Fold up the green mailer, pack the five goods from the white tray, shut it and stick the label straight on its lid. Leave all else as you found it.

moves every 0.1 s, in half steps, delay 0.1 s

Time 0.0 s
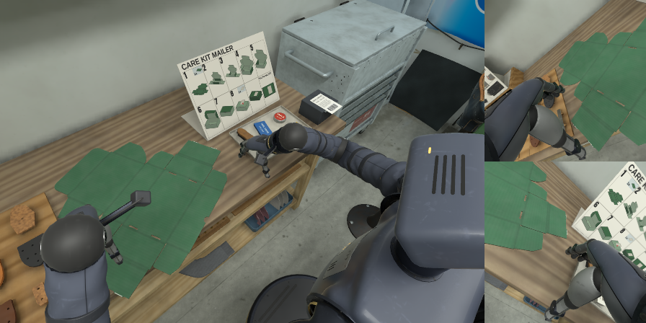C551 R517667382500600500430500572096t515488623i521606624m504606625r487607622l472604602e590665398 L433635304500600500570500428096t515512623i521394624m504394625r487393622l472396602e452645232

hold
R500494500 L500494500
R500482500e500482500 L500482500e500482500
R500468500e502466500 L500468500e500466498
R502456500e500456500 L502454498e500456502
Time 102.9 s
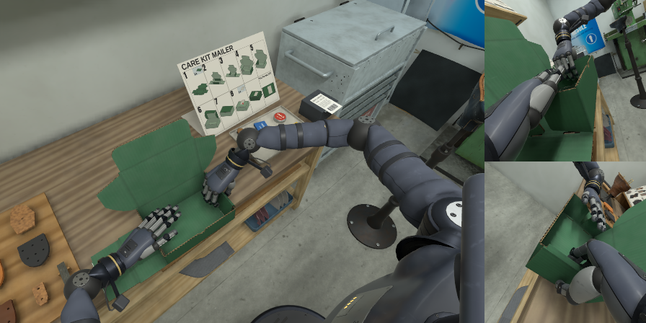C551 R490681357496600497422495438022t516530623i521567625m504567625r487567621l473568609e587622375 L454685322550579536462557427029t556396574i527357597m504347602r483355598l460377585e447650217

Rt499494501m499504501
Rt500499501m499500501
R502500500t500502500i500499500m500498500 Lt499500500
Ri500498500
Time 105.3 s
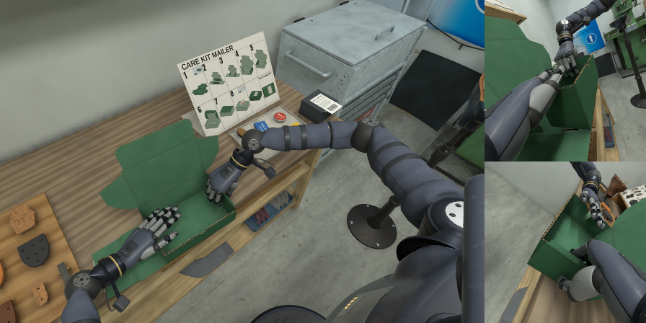C551 R492683357493600495421491439005t515540621i522560624m504561624r488561621l473562609e590623374 L454686322550579536462557428030t558397574i527357597m504347602r483355598l460377585e447650217

Rl500497499 Lt498499500
Lt497499500
Lt497499500
R500508498t503519492i498487495m500493497l501499500 Lt499500500
R499514496498502502500t502514495i498489496m500494497 Lt499500500
R498520491495504505500t502510497i499490497m500495498r500496499
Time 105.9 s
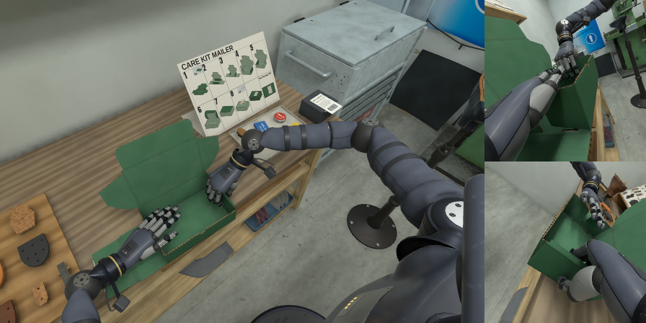C551 R492683357493600495421492439005t515540621i521560624m504561624r488560621l472561609e590623374 L454686322550579536462557428029t556396574i527357597m504347602r483355598l460377585e447650217

R499524494492502511500t502508498i500491497m500496499 Lt499499500
R501526494486500516500t502509498i500494498m500498500r500497499 Lt501500500
R503526496481500521500t502510497i500496499m500500501 Lt499500500
R504524501481500525500t502510497i500497499m500501500r500499500l500501500 Lt499500500
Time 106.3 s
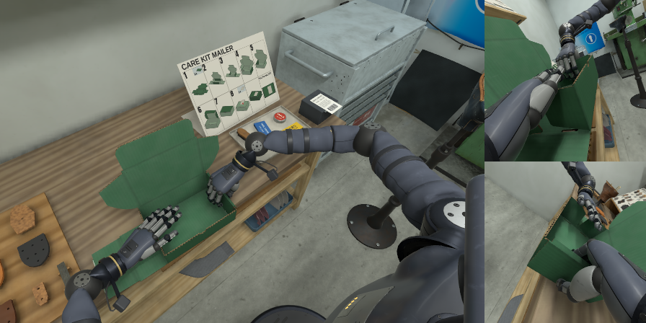C551 R492684356485598489421481441008t514535623i521558624m504559624r488559621l473560609e594627373 L454686322550579536462557428029t556396574i527357597m504347602r483355598l460377585e447650217

R504522501481500525500i500498499
R504522501479502524500t502510497 Lt499499500
R506524501476502526500t502513496r500499500l500499500
R505526503476504528500i500496499 Lt501501500
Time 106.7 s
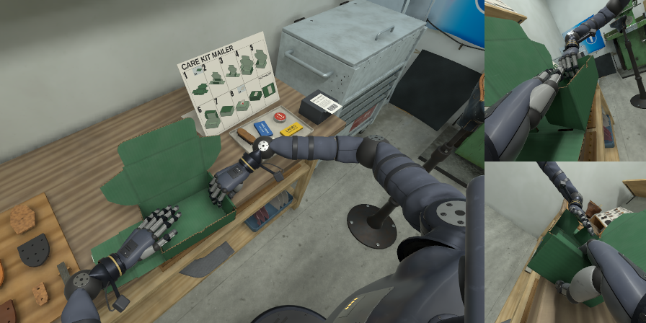C551 R492684356468592477427461444014t515532624i521560624m504560624r488559621l472565609e599636370 L454685321550579536462557427028t554395574i527357597m504347602r483355598l460377585e447650217

R505528503479504524500r500499500l500498500e516548475
R505530505481504521500l500498500 Lt503502501
R507530506 Lt501501502
R507530506485504511500t501519496 L503516505t501501502
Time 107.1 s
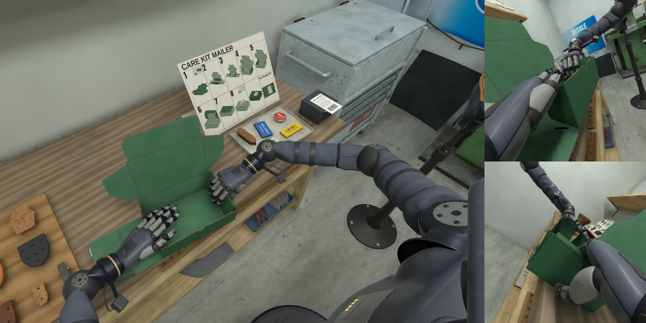C551 R491684356458585469433448447021t515526624i521564625m504562624r487561622l472567610e600641368 L454684321550579536462557427028t553395573i527357597m504347602r483355598l460377585e447649217

Lt501502502
Lt503502502
Lt503502503
L502516502
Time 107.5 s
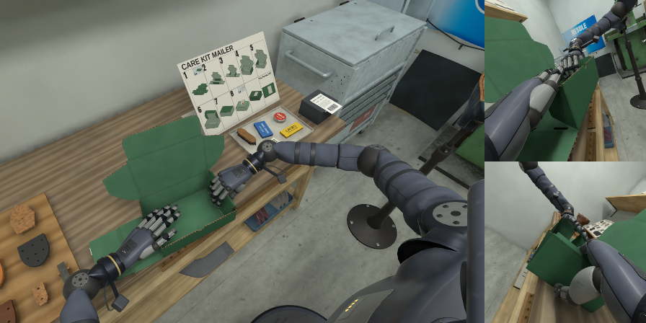C551 R491684356457585469433448448022t515526624i521564625m504562624r487561622l472568610e600641368 L454684321550579536462557427028t554395573i527357597m504347602r483355598l460377585e447650217

Lt501502502
L500516502
R505528503488502510500t502525494i499490498m500496499r501497499 Lt502502502
R507524504491502504500t503536487i499484495m500493497r501495498 Lt501502502
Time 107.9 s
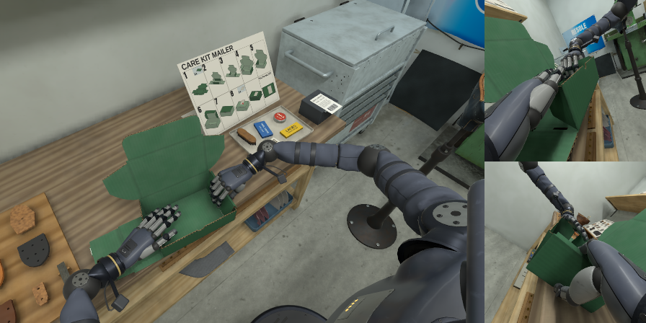C551 R491684356457585470433448448022t515526624i521564625m504562624r487561622l472568610e601641368 L454684321550579536462557427029t555396574i527357597m504347602r483355598l460377585e446650217

R505520503496502497500t504539484i499481494m501492497l501496499
R504512503502502490500t504538484
R504504503505502487500i500486495
R504500503504502489500 Lt500500501
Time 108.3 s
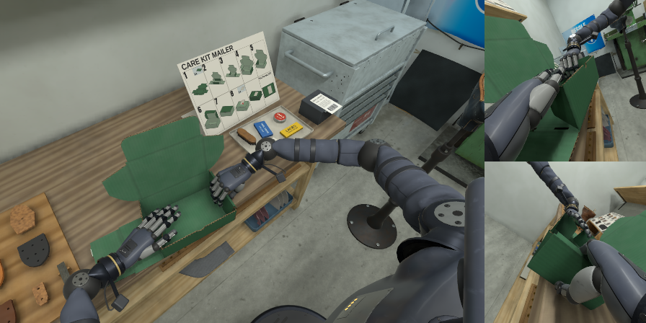C551 R492684356466591476428458445011t515532624i520558623m505557623r488557620l472566609e600637370 L454685321550579535462557427030t555397575i527357597m504347602r483355598l460377585e447650217

R502496502501502494500t504534484i500488496m500497499r500499500 Lt500500501
Rm500496499 Lt499499500
Ri499487495m500495498l500498500 Lt501500500
R498496498497500505500t505533484i499486495m500495498r500498500 Lt501500499
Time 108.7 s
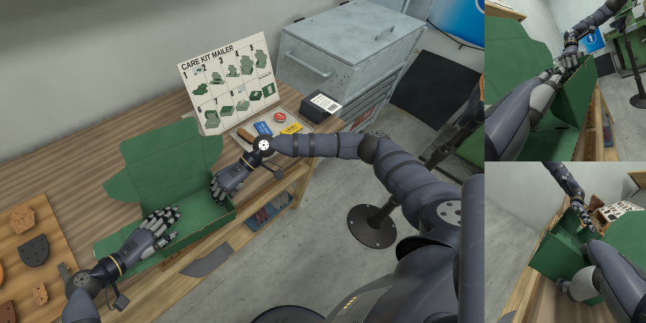C551 R493684357474595481424468444005t515536623i521556623m505556623r488556620l473565609e599633372 L454686322550579536462557427030t556397576i527357597m504347602r483355598l460377585e447650217

Lt502501499
Lt501500500
R500498498 Lt499500500
Lt500500501
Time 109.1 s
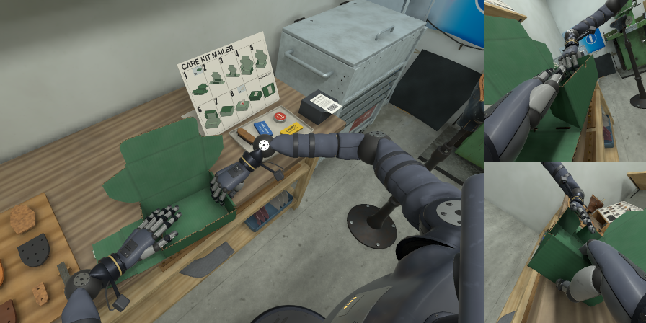C551 R493684357474595481424468444005t515535624i521555624m505555623r488555621l473564609e599633372 L454686322550579536462557427030t558397574i527357597m504347602r483355598l460377585e447650217

Lt499500500
Rt505534483r500498499l499499500 Lt499500500
Lt498499500
hold
hold
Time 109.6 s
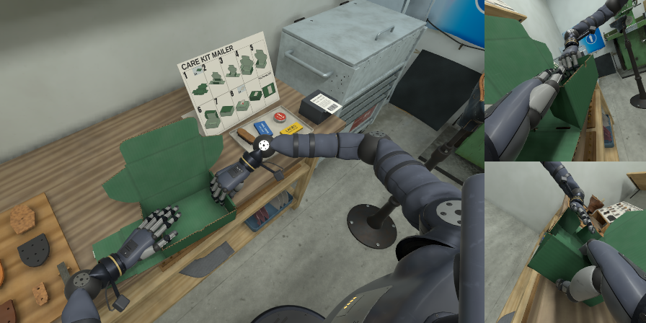C551 R493684357474595481424468444005t515535624i521555624m505555623r488555620l472563609e599633372 L454686322550579536462557427029t557397574i527357597m504347602r483355598l460377585e447650217

R498496498 Lt498500500
R497496495 Lt499500500
Ri499487494l501499500 Lt499500500
Lt498499500
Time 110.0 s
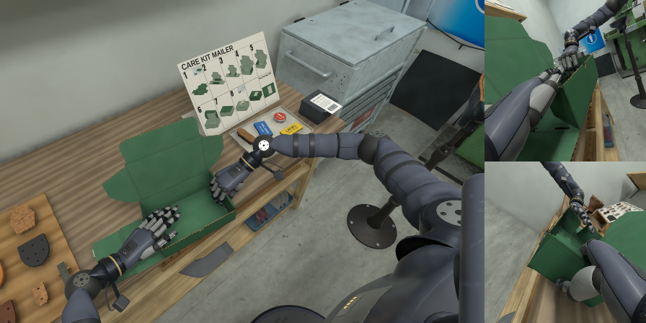C551 R493684357474595481424468444005t515535624i521555624m505555623r488555620l472563609e599633372 L454686322550579536462557427029t555396574i527357597m504347602r483355598l460377585e447650217

R500496500 Lt499500500
Lt498499500
hold
R500498498500500498500e497490504 Lt500500501
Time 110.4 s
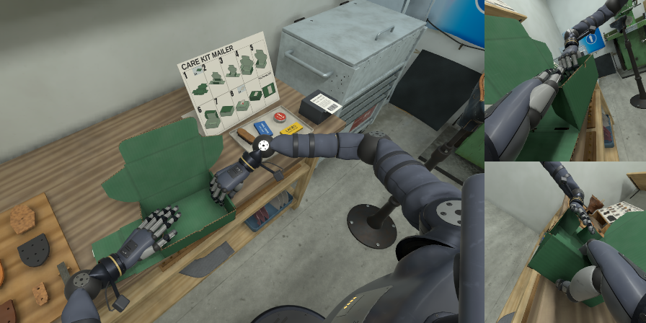C551 R493684357474595481424468444005t515535624i521555623m505555623r488555620l473563609e599633372 L454686322550579536462557427028t554396574i527357597m504347602r483355598l460377585e447650217

R498498498504500493500
R496500497511498486500
R497502495517498477500 Lt500501500
R495502495520500472500
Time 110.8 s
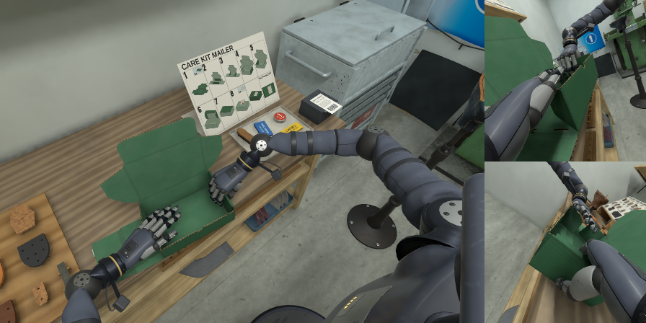C551 R492684357481597486422476442004t515536623i521556624m505555623r488555620l473562609e596629373 L454686322550579536462557427029t555396575i527357597m504347602r483355598l460377585e447650217

R495504495520500472500t505533484i499484493m500494498r500498499l500499500 Lt501501500
R496504497518500475500
R498504500514502481500 Lt503501500
R500504500511500488500e479480502 Lt503501500
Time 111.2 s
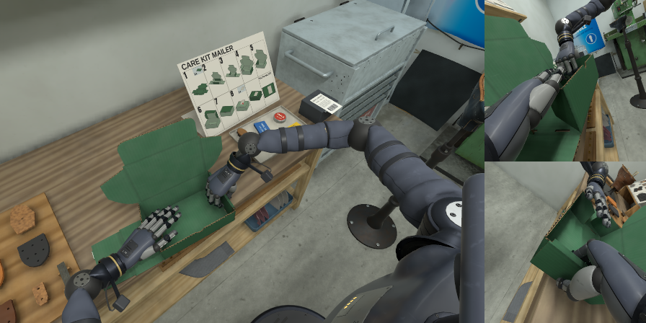C551 R492685356501600500420500440003t515537623i520555623m504555623r488555620l473561609e587621375 L454686322550579536462557427029t555396574i527357597m504347602r483355598l460377585e447650217

hold
hold
Lt500500499
Lt499500500
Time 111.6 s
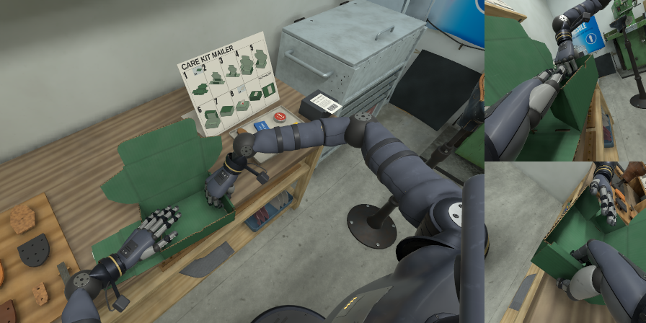C551 R492685356506600504420507440003t516537624i520555623m504555623r488554620l473561609e584619375 L454686322550579536462557427030t557397574i527357597m504347602r483355598l460377585e447650217

L500494500t499499500
L500488500
R502504502500496500500 L500488500t497498500
R503504505500490500500 Lt499499500
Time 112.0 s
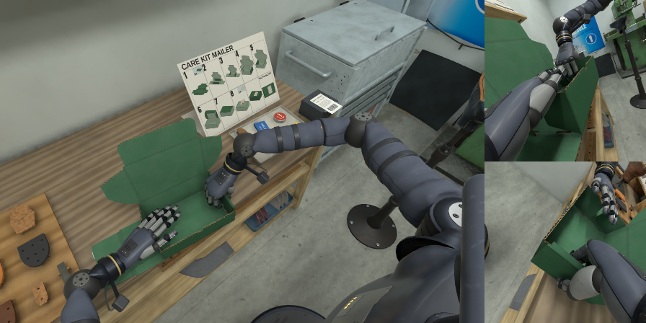C551 R492685356505600504420507440003t516537624i520555623m504555623r488554620l473561609e584619375 L454685321550579536462557427029t556396574i527357597m504347602r483355598l460377585e447650217

R503504507500492500500
R501504504500496500500 Lt502501500
R501504504500494500500 Lt501501500
R501504504500490498500
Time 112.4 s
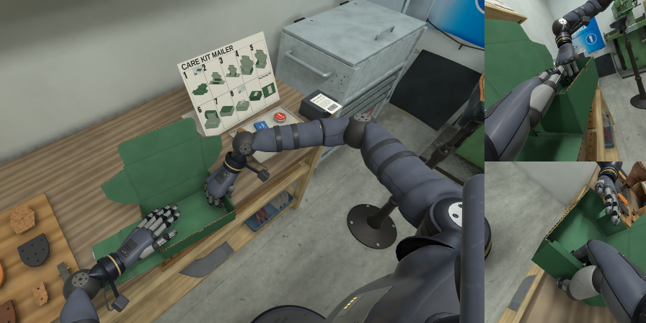C551 R492685357505600504424507436003t516537624i520556624m504555623r488554620l473561609e584619375 L454684321550579536462557427029t556396574i527357597m504347602r483355598l460377585e447650217

R501504504500490498500
hold
R501504504500494500500
R501504506500490500500
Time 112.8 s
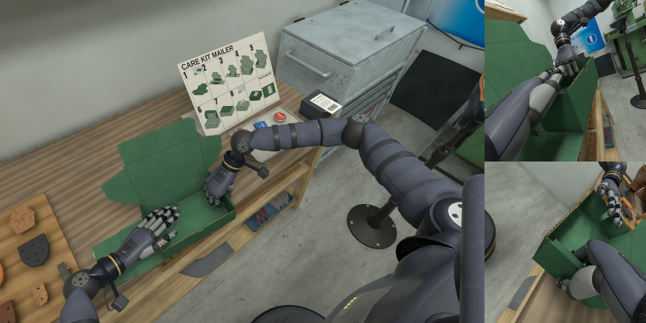C551 R492685357505600505427507432003t517537624i520556624m504555623r488553619l473561609e583620374 L454684321550579536462557427029t556397574i527357597m504347602r483355598l460377585e447650217

R501504504500492500500
R502504502500496500500t502532484i500482493r500500501
hold
hold
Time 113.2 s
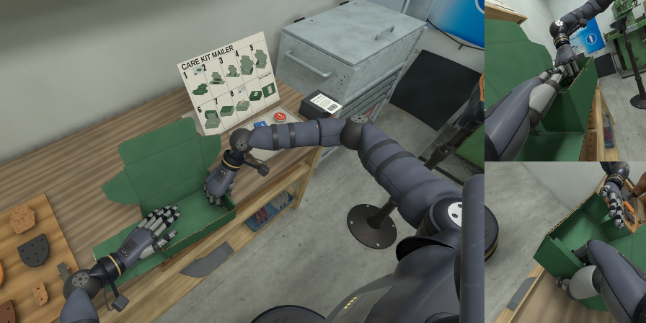C551 R492685358505600505430507429003t518538624i522557624m504554623r488553620l473561609e582620374 L454684321550579536462557427029t556397574i527357597m504347602r483355598l460377585e447650217

Ri497482492r500498500
hold
hold
R500502502500496500500t502532484i501482492r500498499
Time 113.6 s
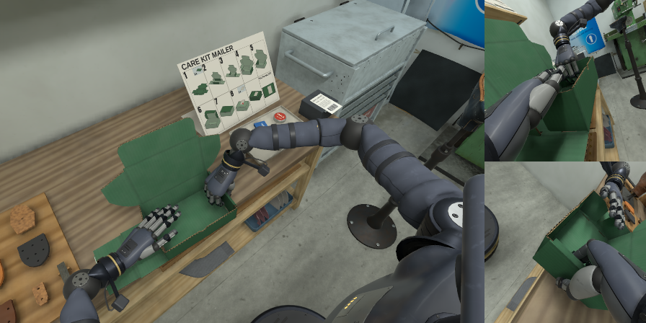C551 R493685358505600505431507428003t517538624i518556624m504555623r488552621l473561609e582620374 L454684321550579536462557427029t556397574i527357597m504347602r483355598l460377585e447650217

R500500502500492500500
R500498500500492500500
R500498500500492500500
R500498498502490500500
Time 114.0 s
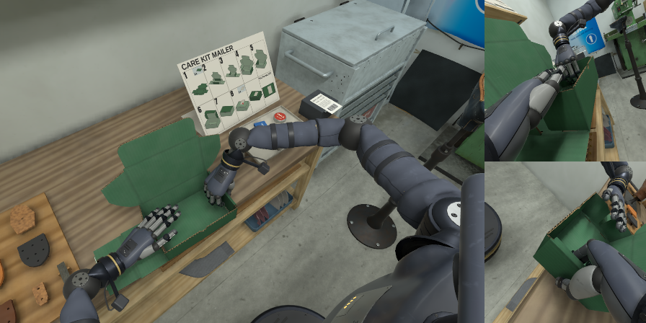C551 R492685358504600505434507425003t518538624i520557624m504554623r488552620l473561609e581621374 L454684322550579536462557427029t556397574i527357597m504347602r483355598l460377585e447650217

R500498498502490500500t500532484i499481491
R500500500500494500500
R500500500
hold
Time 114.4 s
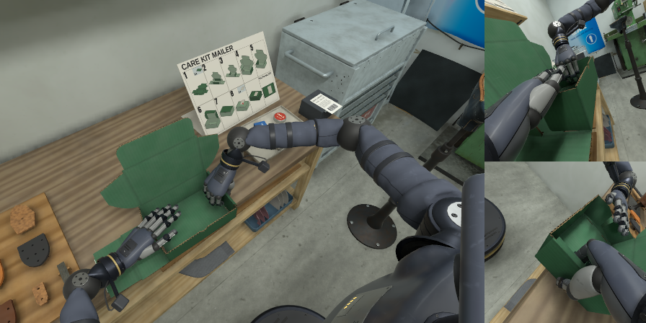C551 R492685358504600505438507422003t516538624i516557624m504554623r488551620l473561609e580621374 L454684321550579536462557427029t556397574i527357597m504347602r483355598l460377585e447650217

hold
Rt500531484i503480491m500496498
hold
hold
R502502502i497482491r501498499
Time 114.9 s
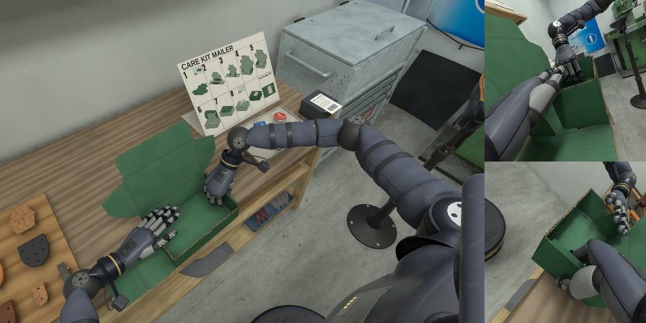C551 R492684358504600505438506422003t517537624i523556624m504555623r487553621l473561609e580621374 L454684321550579536462557427029t556397574i527357597m504347602r483355598l460377585e447650217

hold
hold
R500500500500504498500
R500500498500508498500
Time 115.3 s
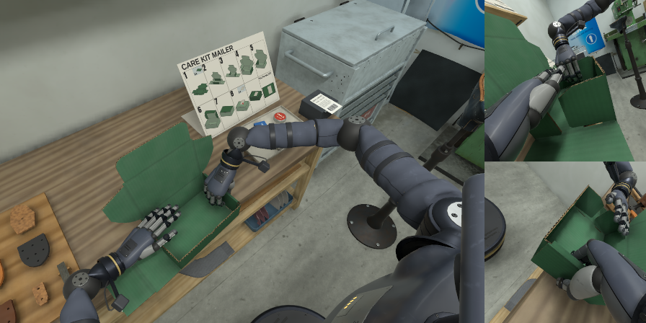C551 R493685358504600505438507422003t515538624i519556624m504556623r488554621l473561609e580621374 L454684321550579536462557427029t556397574i527357597m504347602r483355598l460377585e447650217

R500500498500510500500
R500500498500510500500
R500500498500510500500
R500500498500510500500
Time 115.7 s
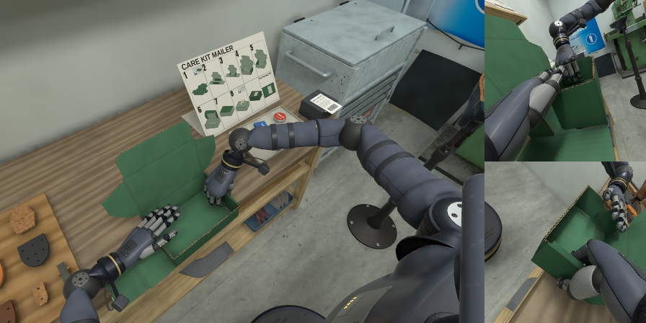C551 R493685358505600505433507426003t515538624i519556624m504556623r488554621l473561609e581621374 L454684321550579536462557427029t556397574i527357597m504347602r483355598l460377585e447650217

R500504498e502492502
R500506498e496494501
hold
hold
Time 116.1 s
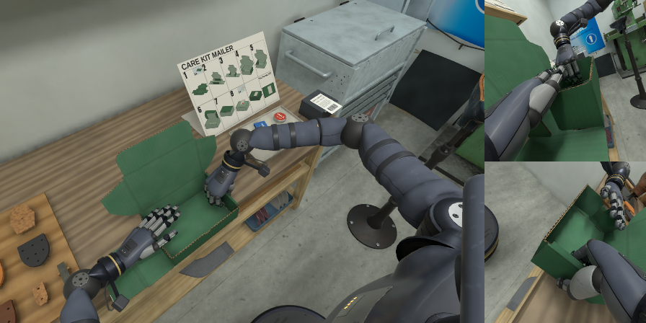C551 R493685358505600505430507429003t515538624i519556624m504556623r488554621l473561609e582620374 L454684321550579536462557427029t556397574i527357597m504347602r483355598l460377585e447650217

hold
L504506499500504500500
L509512498500506500500
L507516497
Rt500531485r500495498 L502522498
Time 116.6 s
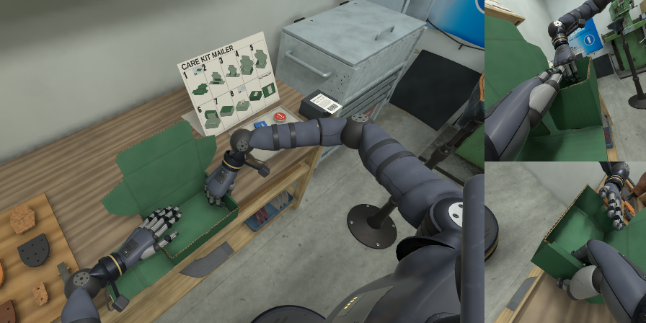C551 R493685358505600505430507429003t515538624i519556624m504556623r488554621l473561609e582620374 L455685321551579535460558429029t556397574i527357597m504347602r483355598l460377585e447650217

L502522498
L503520496t502501500
hold
Ll500502503
